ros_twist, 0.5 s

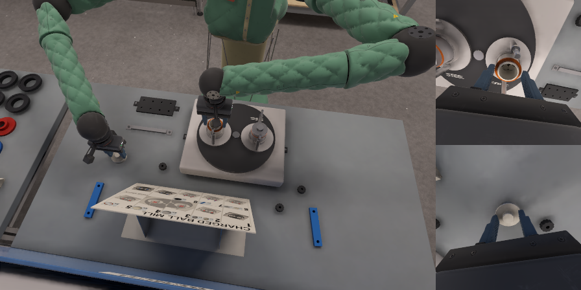R 856 -284 29, 0 0 -100, 15 -99 0, 42. L 678 56 141, 0 1 -100, 14 -99 0, 57. Base. Camera 1129 196 903, -43 -12 -89, -28 96 0

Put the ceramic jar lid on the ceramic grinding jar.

right_twist: {linear: {x: 0.000, y: 0.000, z: 0.000}, angular: {x: 0.00, y: 0.00, z: 0.00}}
right_gripper: {position: 0.042}
left_twist: {linear: {x: -0.001, y: 0.000, z: 0.000}, angular: {x: 0.00, y: 0.00, z: -0.07}}
left_gripper: {position: 0.035}
cmd_vel: {linear: {x: 0.000, y: 0.000}, angular: {z: 0.000}}
